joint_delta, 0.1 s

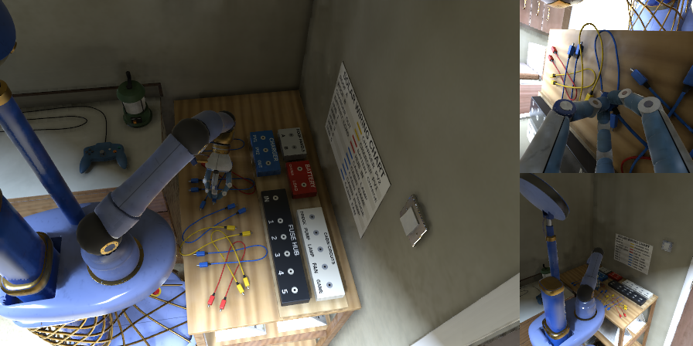R joints -30 58 26 86 -35 88 -1, 365 219 853, -22 -67 -71, 23 67 -70, 3, tips 0 -4 141, 12 3 145, -12 2 145. Torso joints 531. Base. Camera 350 -536 2098, 12 55 -83, 99 -15 4

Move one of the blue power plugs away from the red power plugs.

R505484521462502528437499t500500500i477496487m524498487
